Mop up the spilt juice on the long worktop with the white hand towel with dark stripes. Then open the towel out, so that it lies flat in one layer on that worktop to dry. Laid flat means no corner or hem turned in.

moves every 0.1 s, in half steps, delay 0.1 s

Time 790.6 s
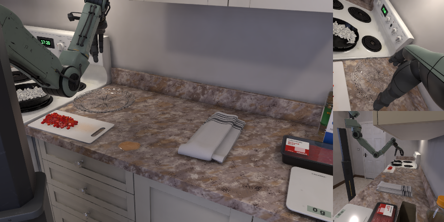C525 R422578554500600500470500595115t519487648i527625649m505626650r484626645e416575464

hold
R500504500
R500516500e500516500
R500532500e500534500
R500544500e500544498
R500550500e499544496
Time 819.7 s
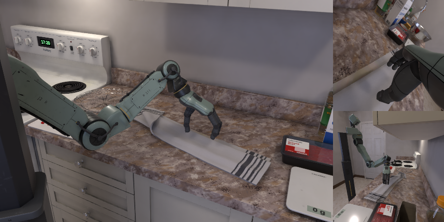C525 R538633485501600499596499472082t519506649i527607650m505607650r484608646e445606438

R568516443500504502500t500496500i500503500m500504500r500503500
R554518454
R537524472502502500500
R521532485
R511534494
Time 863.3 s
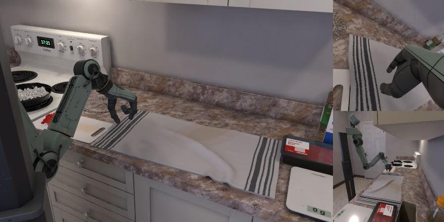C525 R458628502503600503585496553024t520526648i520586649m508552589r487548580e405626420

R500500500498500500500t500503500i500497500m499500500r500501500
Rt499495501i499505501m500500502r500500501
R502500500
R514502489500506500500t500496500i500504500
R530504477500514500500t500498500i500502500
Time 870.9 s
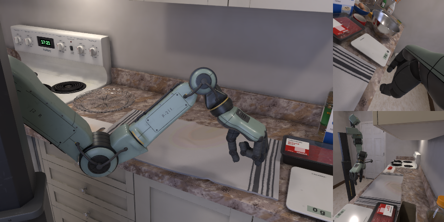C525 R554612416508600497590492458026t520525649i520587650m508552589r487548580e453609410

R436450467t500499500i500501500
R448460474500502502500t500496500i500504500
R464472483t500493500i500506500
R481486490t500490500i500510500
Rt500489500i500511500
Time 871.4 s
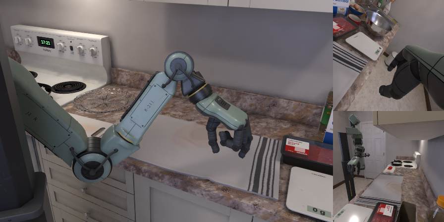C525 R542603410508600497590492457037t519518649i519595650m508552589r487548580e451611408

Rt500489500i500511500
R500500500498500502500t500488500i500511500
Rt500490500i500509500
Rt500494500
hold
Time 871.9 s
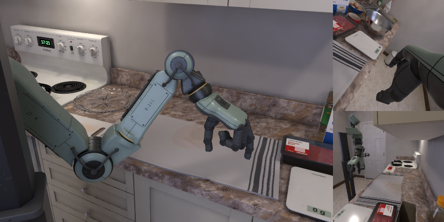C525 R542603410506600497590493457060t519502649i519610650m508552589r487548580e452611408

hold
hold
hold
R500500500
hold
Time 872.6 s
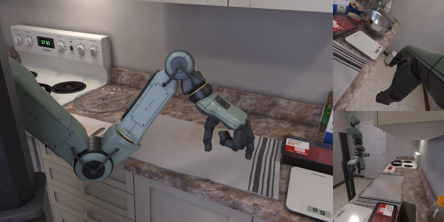C525 R542603410506600497590493457061t519502649i519610650m508552589r487548580e452611408

done
